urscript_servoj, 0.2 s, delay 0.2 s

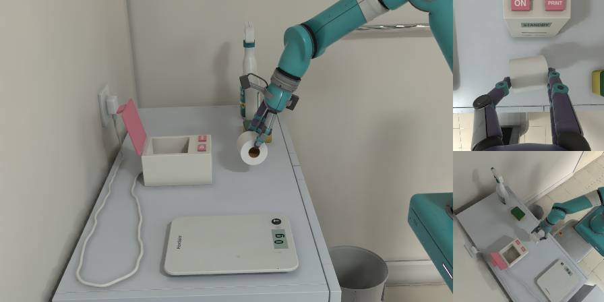R joints 31 23 101 10 40 31, 484 -204 897, 43 -2 -90, 3 -100 4, 52, tips 0 -31 124, 10 35 132, -10 36 132. Torso joints 450. Camera 549 817 1320, 0 -91 -41, -100 1 -3
servoj([0.5458, 0.4030, 1.7667, 0.1810, 0.7020, 0.5401])
rq_move(130)
set_thumb([0.000, -0.031, 0.124])
set_index([0.010, 0.035, 0.132])
set_middle([-0.010, 0.036, 0.132])
set_torso([0.450])

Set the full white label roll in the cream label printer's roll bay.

servoj([0.4837, 0.5288, 1.3500, 0.0036, 0.9607, 0.7313])
rq_move(166)
set_thumb([0.000, -0.017, 0.121])
set_index([0.011, 0.026, 0.132])
set_middle([-0.010, 0.025, 0.132])
